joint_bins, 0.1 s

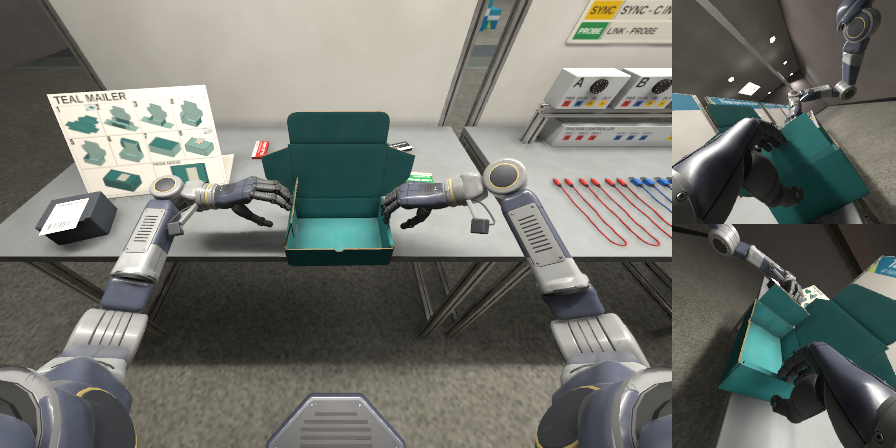R joints 51 55 -59 88 92 -78 -54, 512 -148 948, 15 26 -95, 24 93 29, 28, tips 15 25 124, 21 69 125, 4 69 125, -13 68 122, -28 71 109. L joints 44 52 -50 62 124 -91 -82, 513 142 974, 1 -75 -66, -1 66 -75, 68, tips 15 -5 124, 21 -87 125, 4 -89 125, -12 -89 121, -27 -90 109. Torso joints 541. Base. Head 0 49. Camera 107 0 1400, 66 0 -75, 0 -100 0

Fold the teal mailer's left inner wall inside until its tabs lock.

128 128 128 128 128 128 128 82 128 128 128 128 128 128 128 128 128 128 128 128 128 128 128 126 130 126 131 123 132 131 179 128 128 128 128 128 128 128 128 128 128 128 128 128 128 128 128 128 128 128 128 128
